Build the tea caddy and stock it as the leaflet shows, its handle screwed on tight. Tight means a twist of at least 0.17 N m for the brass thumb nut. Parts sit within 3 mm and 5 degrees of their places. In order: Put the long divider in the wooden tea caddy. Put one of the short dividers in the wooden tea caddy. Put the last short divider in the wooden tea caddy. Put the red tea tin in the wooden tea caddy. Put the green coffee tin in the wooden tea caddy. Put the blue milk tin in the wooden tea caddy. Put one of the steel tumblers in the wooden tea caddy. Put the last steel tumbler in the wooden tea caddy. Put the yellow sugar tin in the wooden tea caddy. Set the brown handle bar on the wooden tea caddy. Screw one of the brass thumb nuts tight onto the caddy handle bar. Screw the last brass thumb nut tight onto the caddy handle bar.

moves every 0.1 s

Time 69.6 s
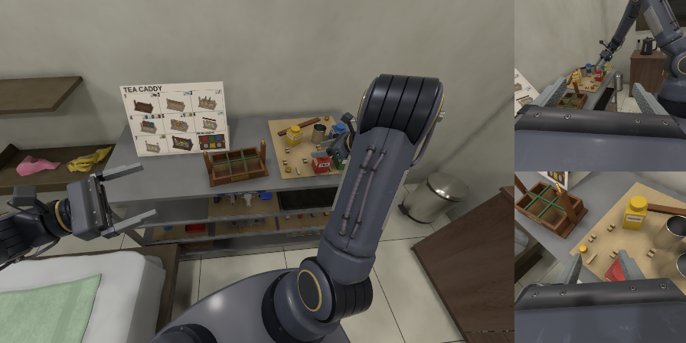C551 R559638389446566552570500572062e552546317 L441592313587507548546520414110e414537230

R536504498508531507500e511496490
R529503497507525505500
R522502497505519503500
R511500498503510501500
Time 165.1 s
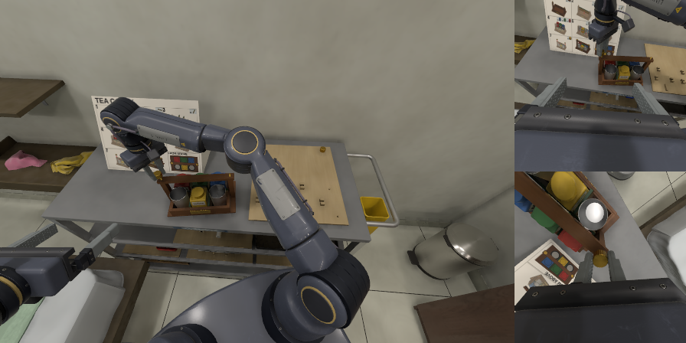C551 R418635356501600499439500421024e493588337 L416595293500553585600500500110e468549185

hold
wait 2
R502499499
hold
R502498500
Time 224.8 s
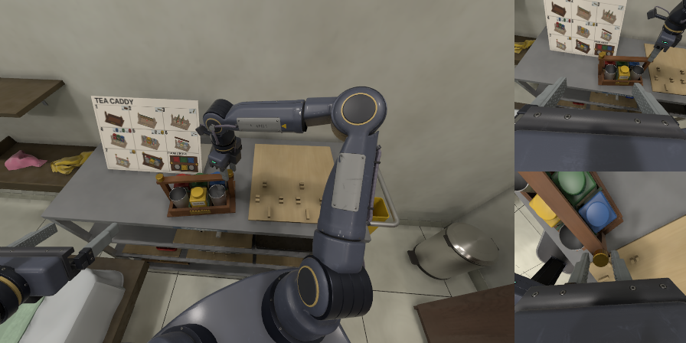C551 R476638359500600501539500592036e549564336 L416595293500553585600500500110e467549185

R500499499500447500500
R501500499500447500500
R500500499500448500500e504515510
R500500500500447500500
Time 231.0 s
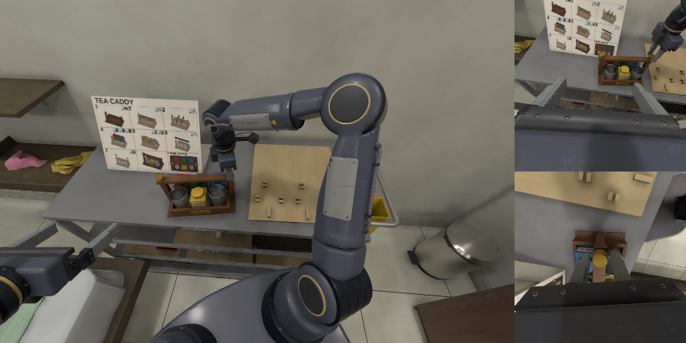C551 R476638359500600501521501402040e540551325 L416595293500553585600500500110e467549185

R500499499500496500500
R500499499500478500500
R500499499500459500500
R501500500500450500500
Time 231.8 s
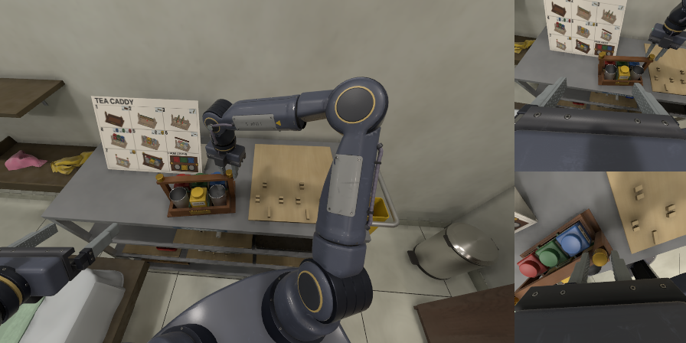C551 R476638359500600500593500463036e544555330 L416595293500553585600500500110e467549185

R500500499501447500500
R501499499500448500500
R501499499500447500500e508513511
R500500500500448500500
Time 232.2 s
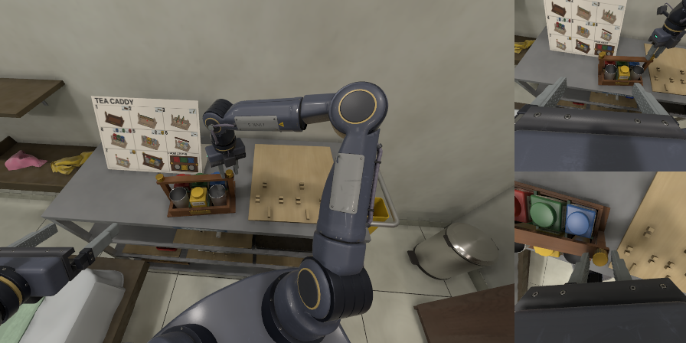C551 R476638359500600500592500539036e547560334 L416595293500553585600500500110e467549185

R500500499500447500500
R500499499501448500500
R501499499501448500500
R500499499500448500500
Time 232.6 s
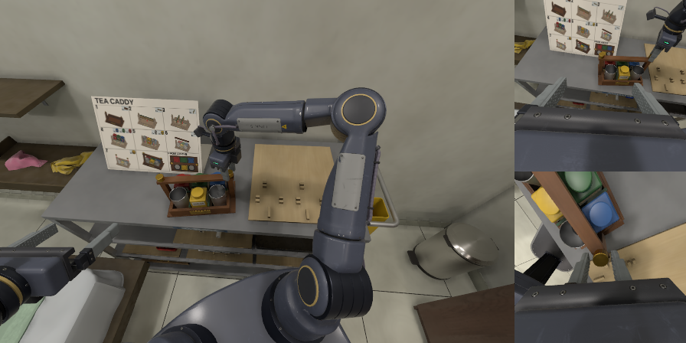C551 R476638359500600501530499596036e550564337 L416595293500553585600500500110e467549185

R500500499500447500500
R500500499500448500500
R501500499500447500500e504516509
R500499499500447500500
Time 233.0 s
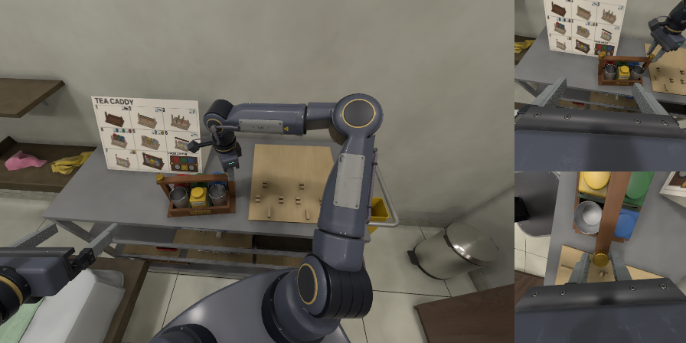C551 R476638359499600500454499589036e552570341 L416595293500553585600500500110e467549185

R501499499500448500500
R500499499501448500500
R500500499501447500500
R500500499500447499500e501516509
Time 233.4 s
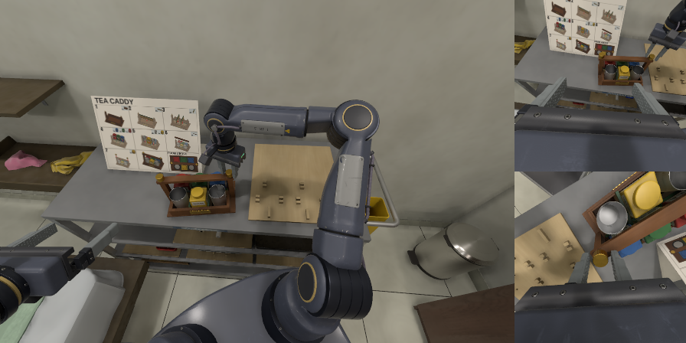C551 R476638359499600501405499532036e553575344 L416595293500553585600500500110e467549185

R500500499500447499500
R500499499500447500500
R501499499500448500500
R501499499501448500500
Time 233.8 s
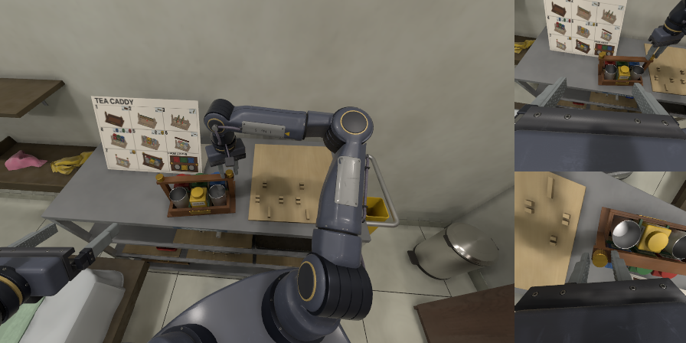C551 R476638359499600500410500456036e553582347 L416595293500553585600500500110e467549185

R500499499501451500500
R500500499500469500500e499510504
hold
R500499499500498500500
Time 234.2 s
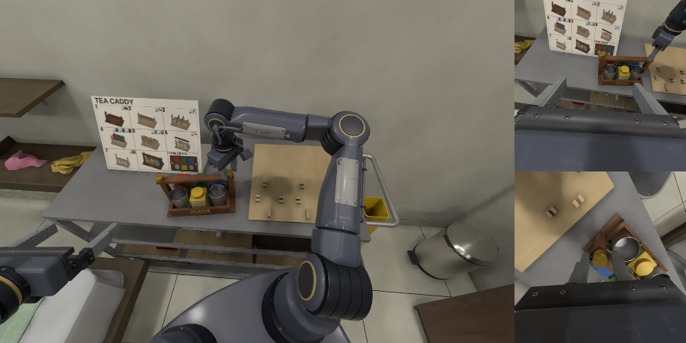C551 R476638359499600500440500420036e553585348 L416595293500553585600500500110e467549185

hold
hold
R500500499500501500486
hold
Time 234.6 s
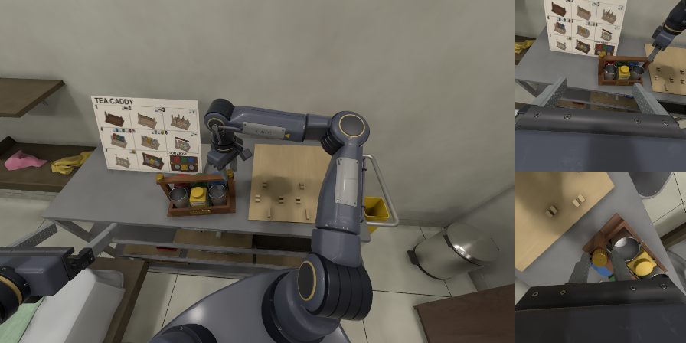C551 R476638359499600500440500420036e553585348 L416595293500553585600500500110e467549185

hold
hold
R501499499
hold
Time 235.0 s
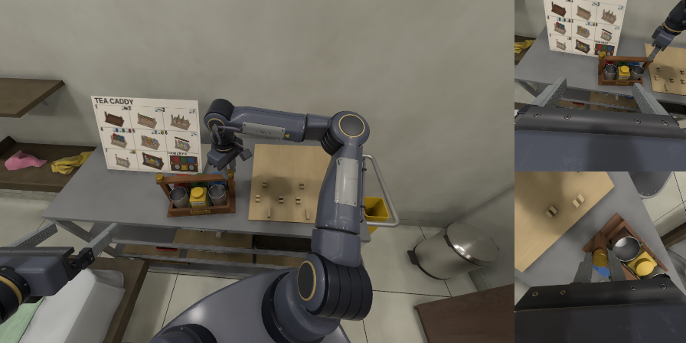C551 R476638360499600500440500420025e553585348 L416595293500553585600500500110e467549185

R500499499500503500500
R500499499500521500495
R500499498500541500500
R500499498500551500500
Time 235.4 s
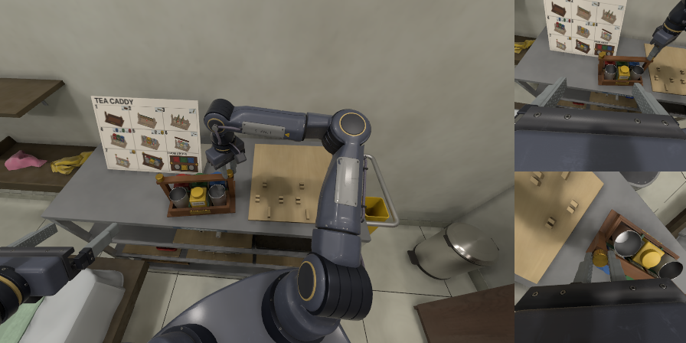C551 R476638360499600500424500435025e553582347 L416595293500553585600500500110e467549185

R500499499500551500500e500489495
R500499499500552500500
R500499499500552500500
R500499499500552500500
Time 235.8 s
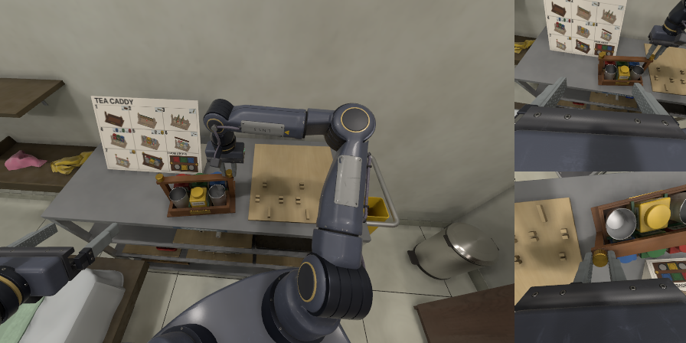C551 R476638360500600501401500515025e553577344 L416595293500553585600500500110e467549185

R501499499500552500500
R501499499500553500500e499488494
R500499498500553500500
R500499498500552500500
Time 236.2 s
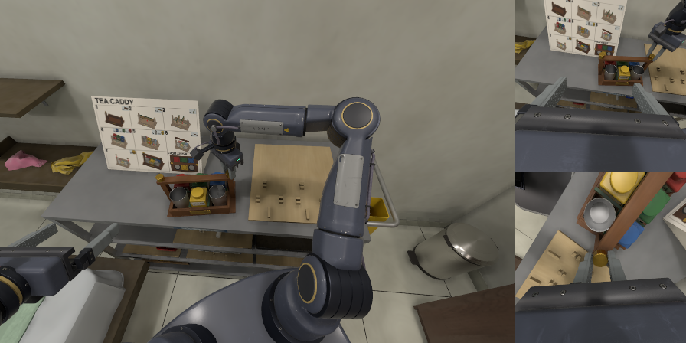C551 R476638360500600501440500580025e552572342 L416595293500553585600500500110e467549185

R500499498500553500500
R500499498500553501500
R501499498500552501500
R501499498500552500500e496490493
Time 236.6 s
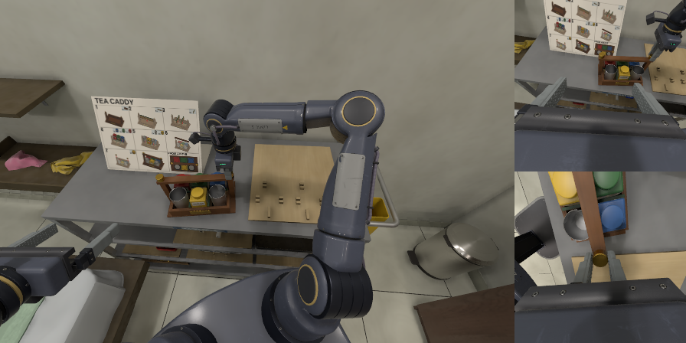C551 R476638360499600501513499599025e550566338 L416595293500553585600500500110e467549185

R501499498500553500500
R501499498500552500500
R500499498499553500500
R500499498499553500500
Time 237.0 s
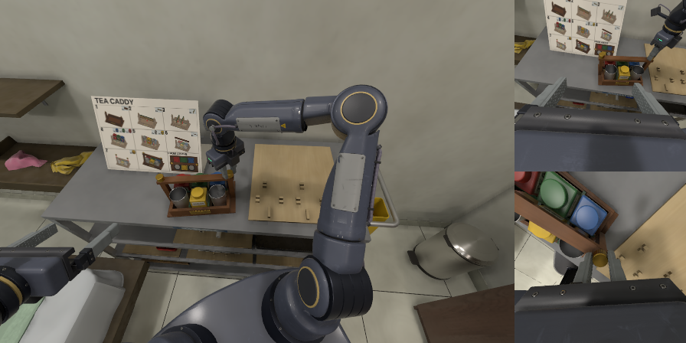C551 R476638360500600501579500561025e548561334 L416595293500553585600500500110e467549185

R500499498500552500500
R500499498500553500500
R500498498500553500500
R500498498500552500500
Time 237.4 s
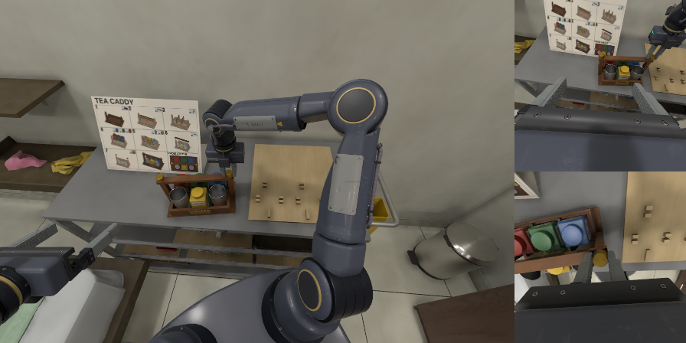C551 R476638360500600501599500488025e545556330 L416595293500553585600500500110e467549185

R500498498500552500500
R500498498500553500500
R500498498500553501500e495494494
R500498498500552501500
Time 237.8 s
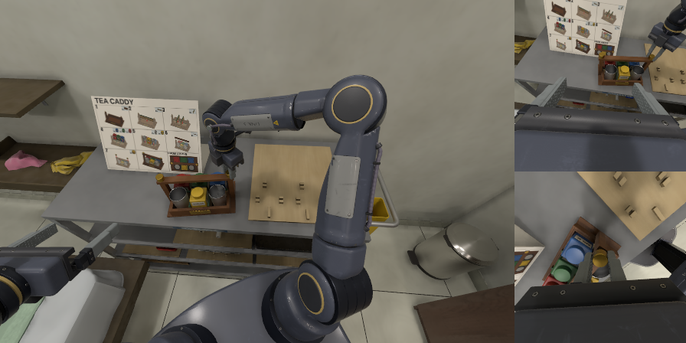C551 R476638360500600501563501423025e542553327 L416595293500553585600500500110e467549185

R500498498500549500515
R500498499500531500511
hold
R500498499
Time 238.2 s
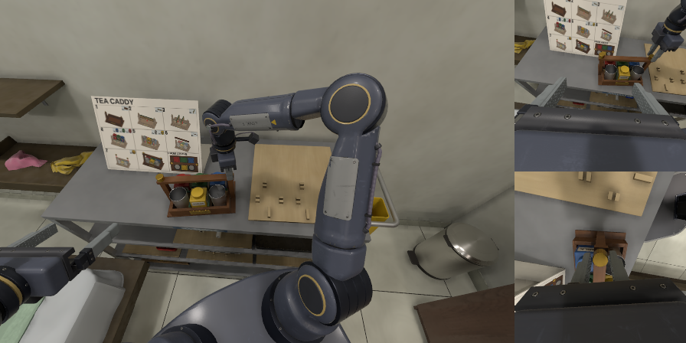C551 R476638360500600501521501402030e541551325 L416595293500553585600500500110e467549185

R501499499500496500500
R501500499500478500500
R501500499500459500500
R500500499500450500500
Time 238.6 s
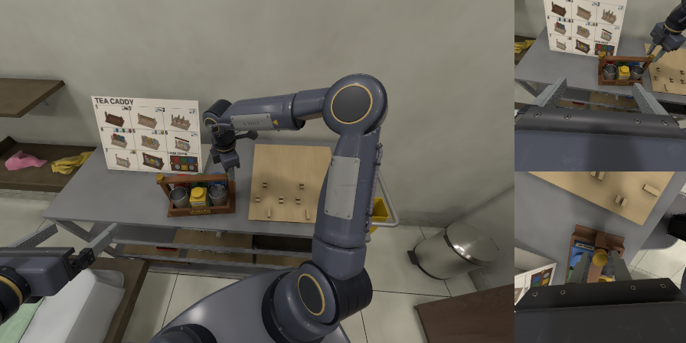C551 R476638359500600501549501413036e542552327 L416595293500553585600500500110e467549185

R500500499500448500500
R500499500500448500500
R500499499501447500500
R501499499501447500500
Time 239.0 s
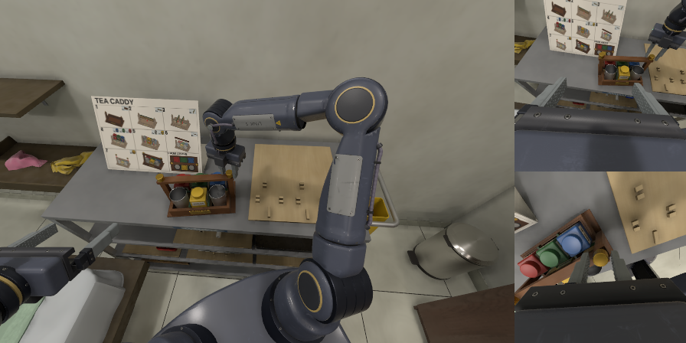C551 R476638359499600500596501472036e545555330 L416595293500553585600500500110e467549185

R501500499500447500500
R500500500500447500500
R500500499500447500500e507513510
R501499499501448500500
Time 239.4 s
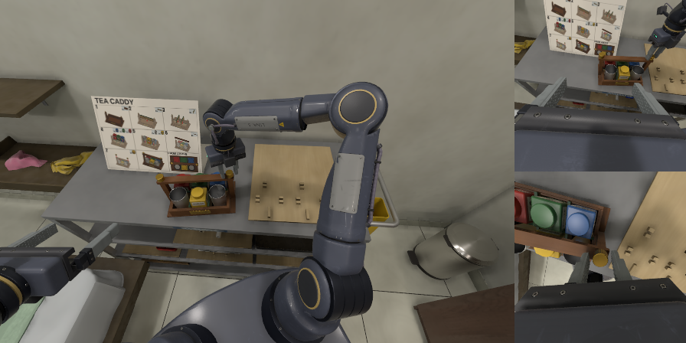C551 R476638359499600500588500547036e547560334 L416595293500553585600500500110e467549185

R501499499501447500500
R500499499500447500500
R500500499500447499500
R500500499500448500500
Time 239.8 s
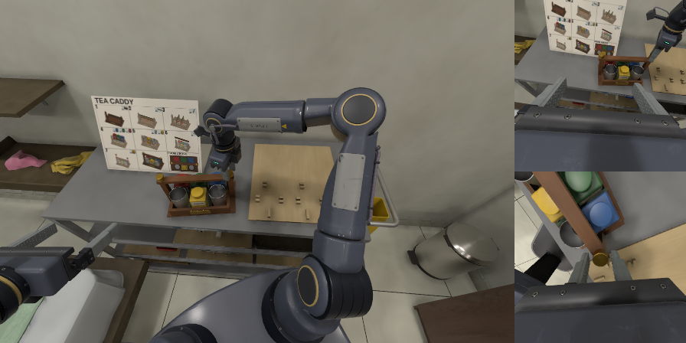C551 R476638359500600501529500596036e550564337 L416595293500553585600500500110e467549185

R500499499500448500500e506515510
R500499499500448500500
R501500499500448500500
R501500499501448500500
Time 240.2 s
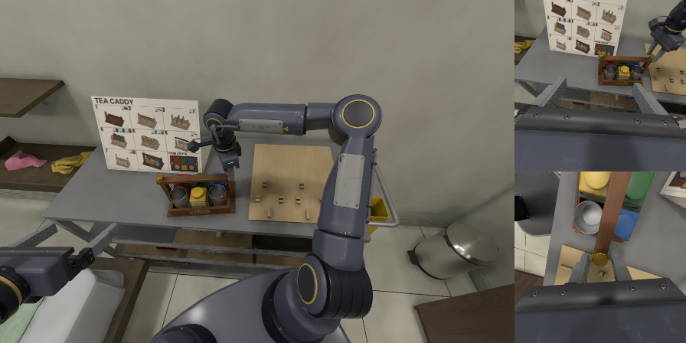C551 R476638359500600500453500588036e552571341 L416595293500553585600500500110e467549185

R500499499501449500500
R500499499500448500500
R500500500500448500500
R500500499500448499500e501515508
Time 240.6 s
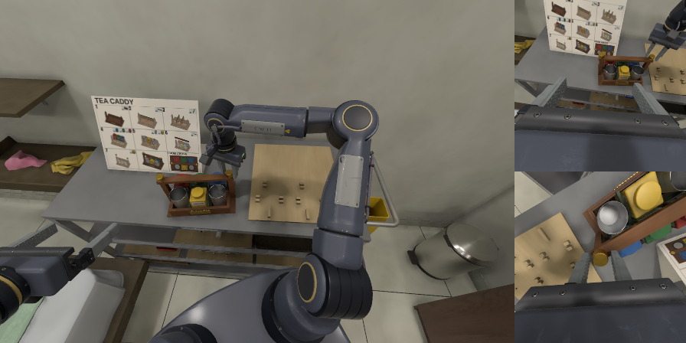C551 R476638360499600500405499531036e553576344 L416595293500553585600500500110e467549185

R500499499500448499500
R500499499500448500500
R501499499501448500500
R501500499501448500500e501514506
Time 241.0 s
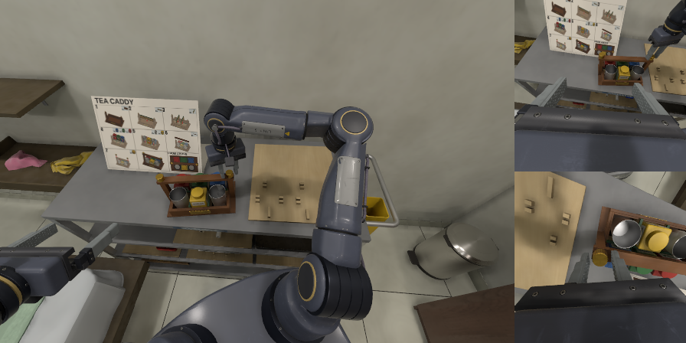C551 R476638359500600500410500456036e553581346 L416595293500553585600500500110e467549185

R500499499500451500500
R500500499500470500500
R500500499500489500500
hold
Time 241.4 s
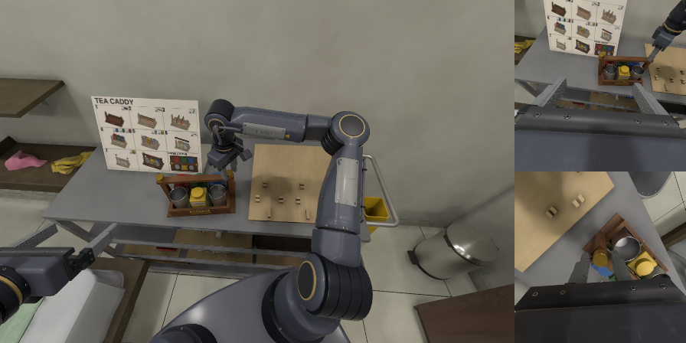C551 R476638359499600500440500420036e553585348 L416595293500553585600500500110e467549185

R500499499
R500499499500500500485
hold
hold
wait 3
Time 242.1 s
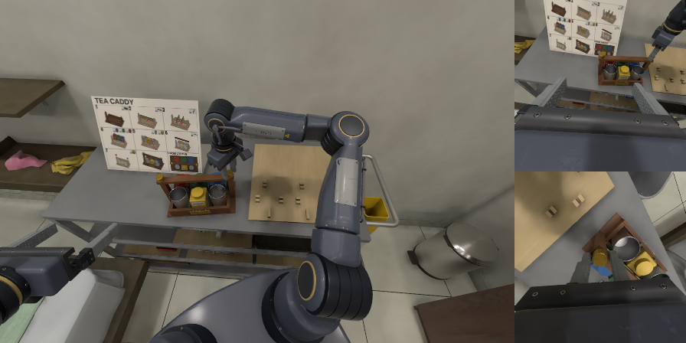C551 R476638360499600500440500420025e553585348 L416595293500553585600500500110e467549185

hold
hold
R501499499501504500495
R501499499500522500500
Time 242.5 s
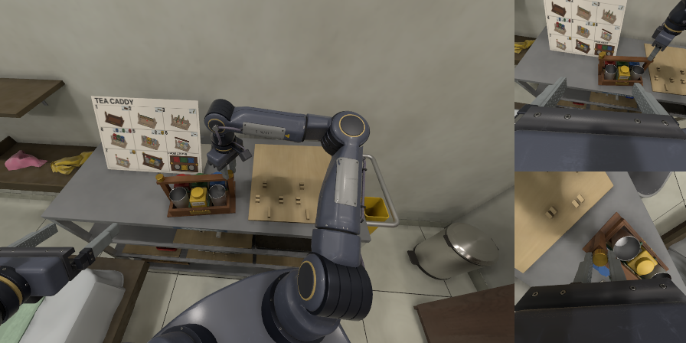C551 R476638359499600501435500424025e553585348 L416595293500553585600500500110e467549185

R501499499500541500500
R501499499500550500500e498490496
R501499499500551500500
R500499499500552500500
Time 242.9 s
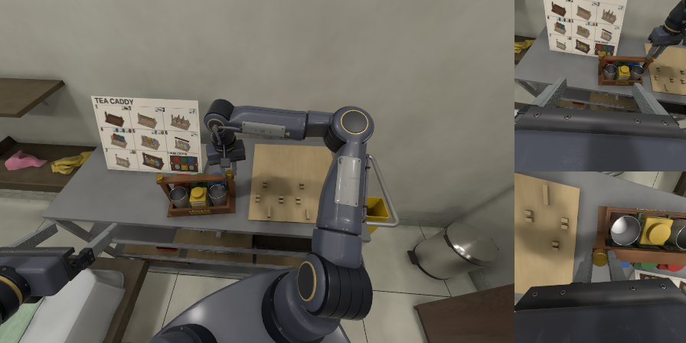C551 R476638360499600501401500486025e553581346 L416595293500553585600500500110e467549185

R500499499500552500500
R500499499500553500500
R500499499500552500500
R500499499500553500500
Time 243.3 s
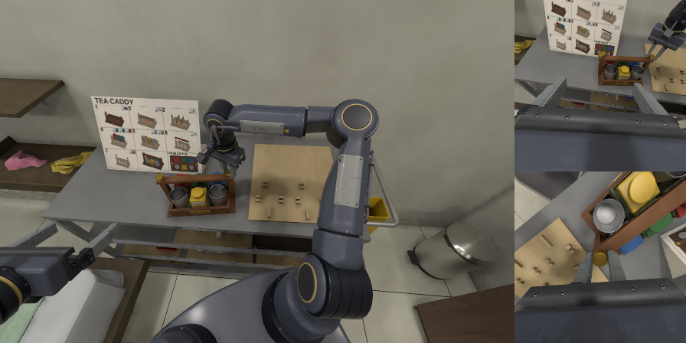C551 R476638360500600501420500560025e552574343 L416595293500553585600500500110e467549185

R500499499500553501500e498489494
R500499499500552501500
R500499499500551500500
R500499499500552500500
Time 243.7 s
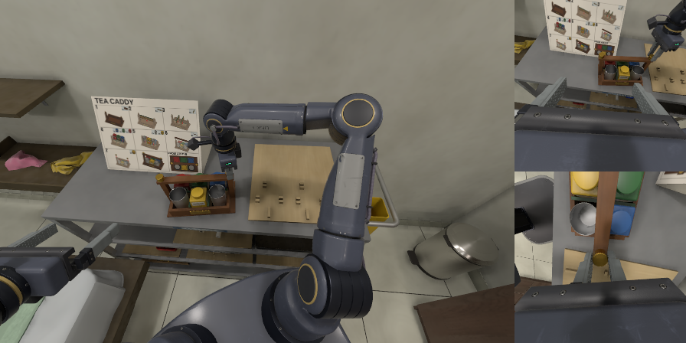C551 R476638360500600500484500599025e551569340 L416595293500553585600500500110e467549185

R500499499500552500500
R500499499500553500500
R500499499500553500500
R500499499500553500500e496490492
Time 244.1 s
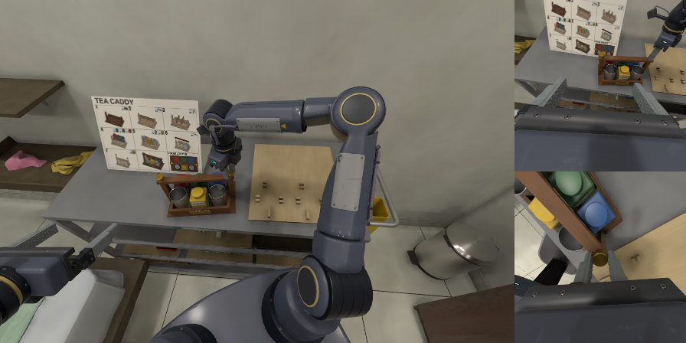C551 R476638359500600500558500581025e549563336 L416595293500553585600500500110e467549185

R500499499500551500500
R500499499500552500500
R500499499500553500500
R500499499500553500500
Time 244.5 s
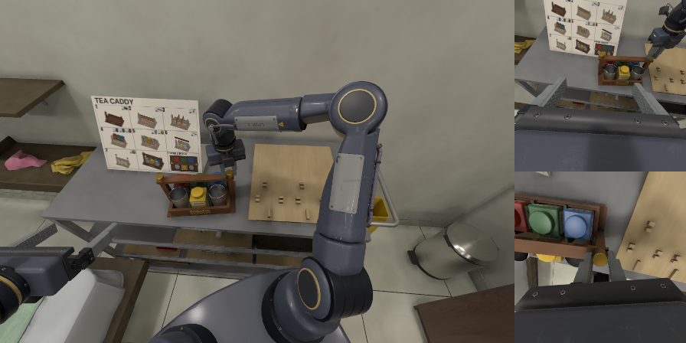C551 R476638359500600500598500517025e547559333 L416595293500553585600500500110e467549185

R500499499500553500500
R500498499500552500500
R500498499500553500500
R500498499500552500500
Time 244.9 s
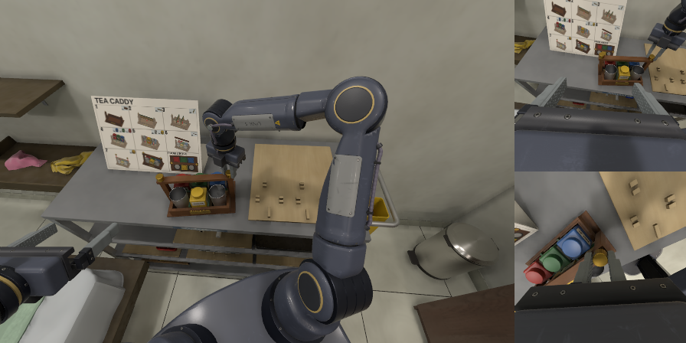C551 R476638359500600500583500444025e544554329 L416595293500553585600500500110e467549185

R500498499500553500500e495493493
R500498499500553500500
R500498499500549500515
R500498499500532500511
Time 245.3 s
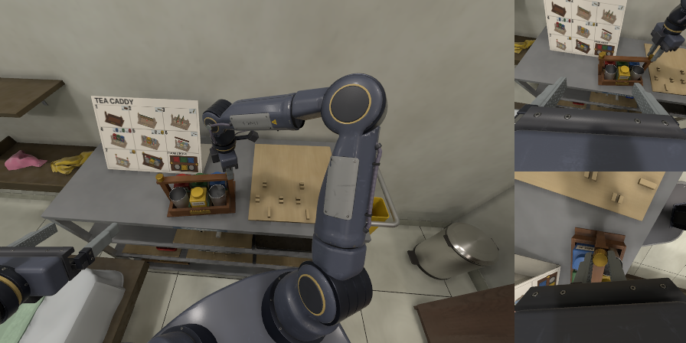C551 R476638359500600500525500403025e541551326 L416595293500553585600500500110e467549185

hold
hold
R501500499500496500500
R501500499500478500500
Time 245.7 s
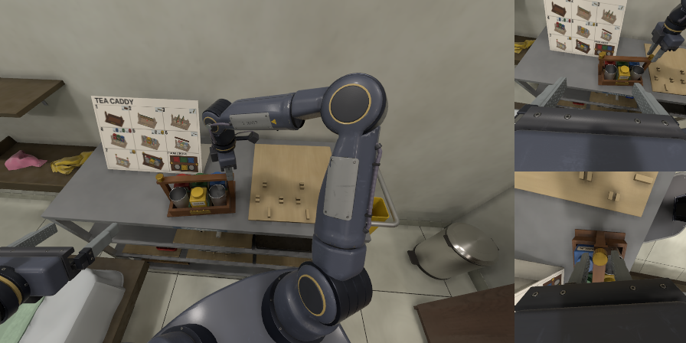C551 R476638359500600500527500404036e541551325 L416595293500553585600500500110e467549185

R501500499500459500500
R501500500501450500500
R501500499501448500500
R500499499500448500500
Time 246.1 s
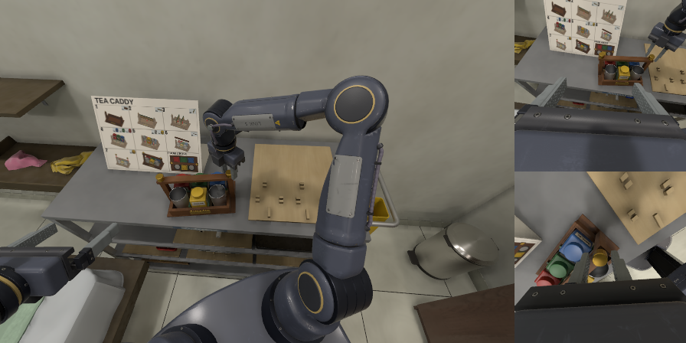C551 R476638359500600501584501446036e543553328 L416595293500553585600500500110e467549185

R500499499500447500500
R500500499500448500500
R501500499501447500500e508512511
R500499499501448500500
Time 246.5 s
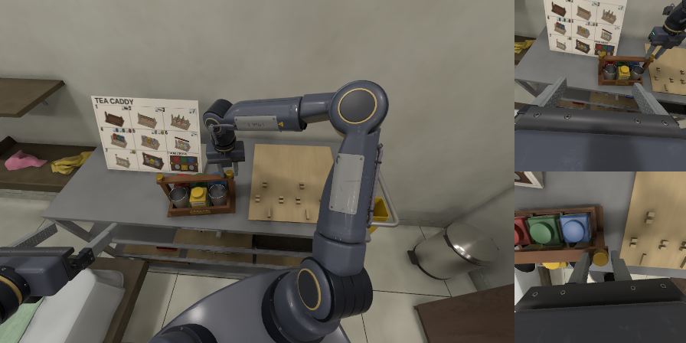C551 R476638359500600501598500521036e546558332 L416595293500553585600500500110e467549185

R501499499500447500500
R500499499500449500500
R500500500500449500500
R500500499501448500500
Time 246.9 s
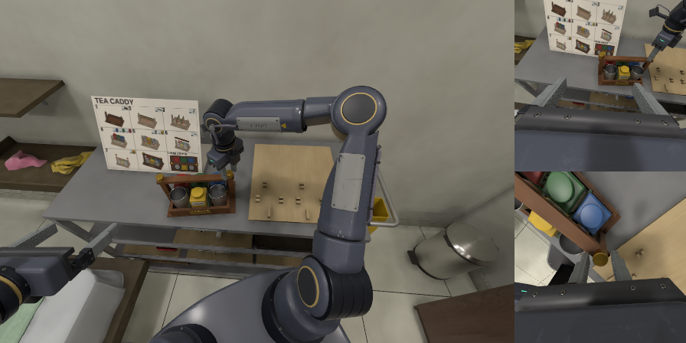C551 R476638359499600500563500577036e549563336 L416595293500553585600500500110e467549185

R501500499500448500500
R501499499500447500500
R500499499500447500500
R500499499501447500500e504515510
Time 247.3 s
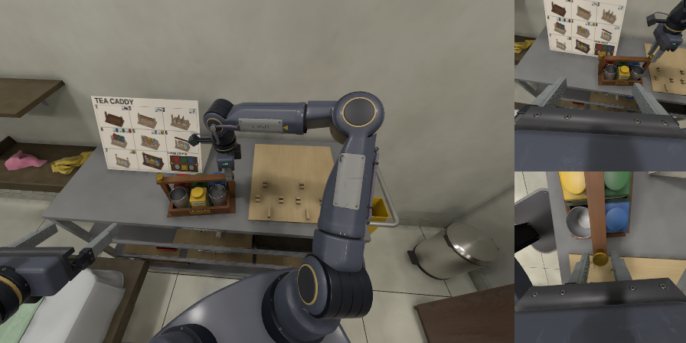C551 R476638359499600500482500598036e551567339 L416595293500553585600500500110e467549185

R500500499501447500500
R501500499500448500500
R500499499500449499500
R500499499500447499500
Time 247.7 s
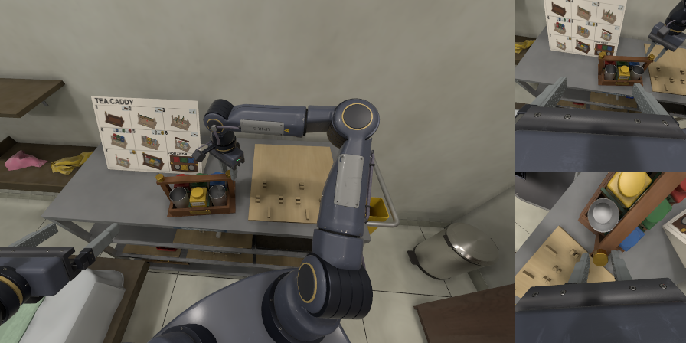C551 R476638359500600500418500558036e552574343 L416595293500553585600500500110e467549185

R500500499501447500500
R501500499500447500500
R501499499500447500500e501517508
R500499499500447500500
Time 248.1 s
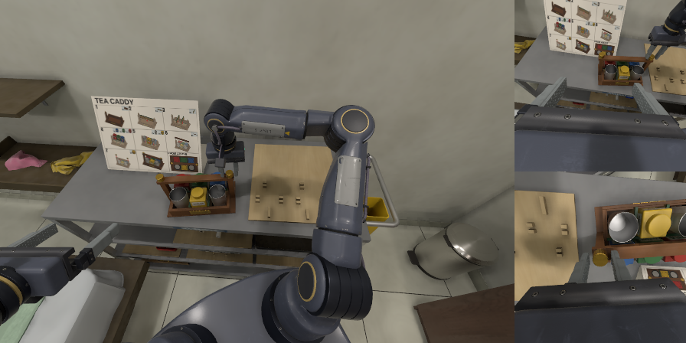C551 R476638359499600500401500483036e553579346 L416595293500553585600500500110e467549185

R500500499501448500500
R500499499501448500500
R500499499500452499500
R500499500500469499500
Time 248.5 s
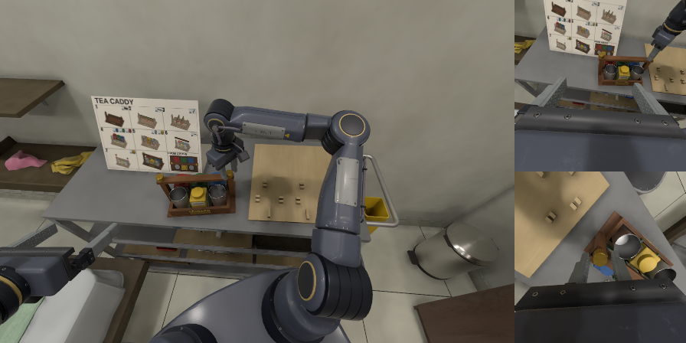C551 R476638359500600500437500423036e553584348 L416595293500553585600500500110e467549185

hold
hold
hold
R501500498
R501501499500500500484
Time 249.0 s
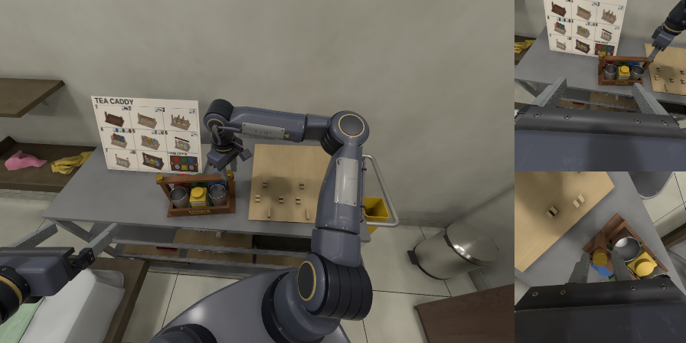C551 R476638359500600500440500420036e553585348 L416595293500553585600500500110e467549185

R500501499
hold
hold
R500499499500503501500
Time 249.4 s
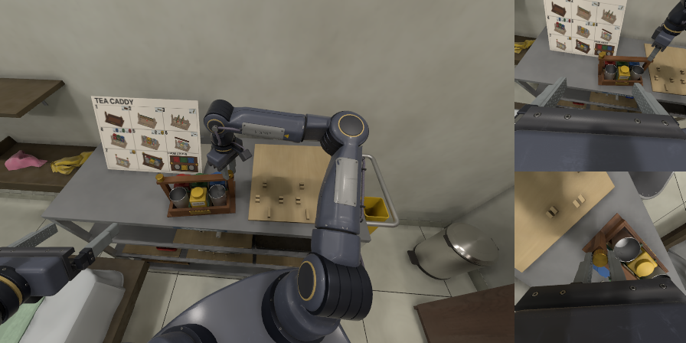C551 R476638359500600500440500420024e553585348 L416595293500553585600500500110e467549185

R500499499500521501500e501498499
R500499499500541500493
R500499499500550500500
R500499499500553500504
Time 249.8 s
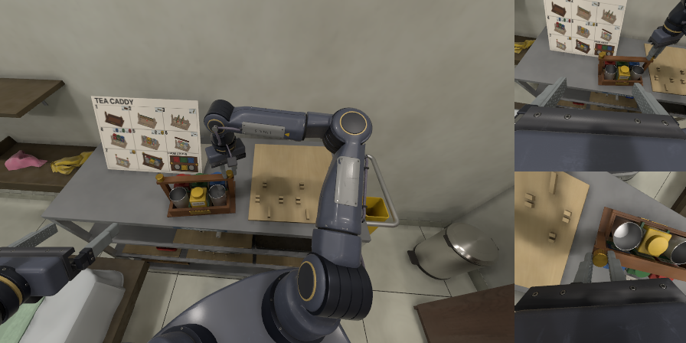C551 R476639359500600500405500467024e553582347 L416595293500553585600500500110e467549185

R500499499500552500500
R500499499500552500500e499489495
R500499499500553500500
R500499499500552500500
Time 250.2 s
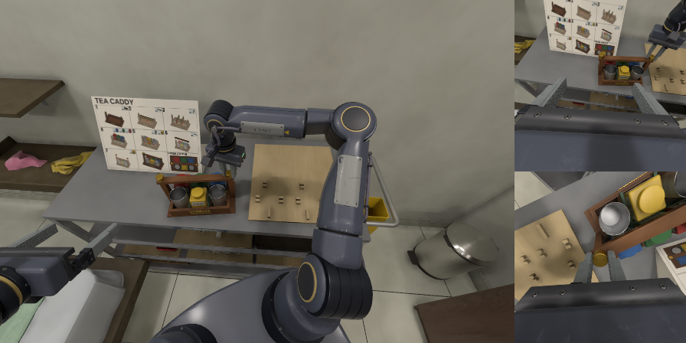C551 R476639359500600500410500543024e553577344 L416595293500553585600500500110e467549185

R500499499500553500500
R500499499500553500500
R500499499500553500500
R500499499500553500500e498489493
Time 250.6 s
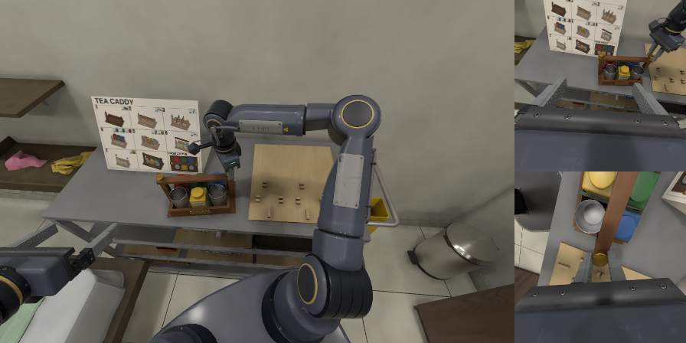C551 R476639359500600501465499594024e551570341 L416595293500553585600500500110e467549185

R500499499500553500500
R500499499500553501500
R500499499500552501500
R500499499500552500500
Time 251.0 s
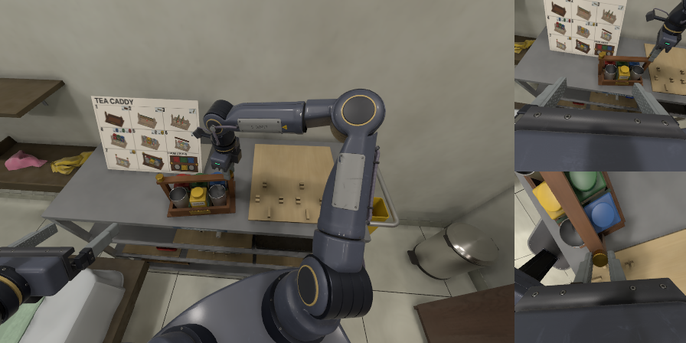C551 R476639360499600501542500591024e550565337 L416595293500553585600500500110e467549185

R500499499500552500500
R500499499500552500500
R500499499500552500500e496491493
R500499499500553500500
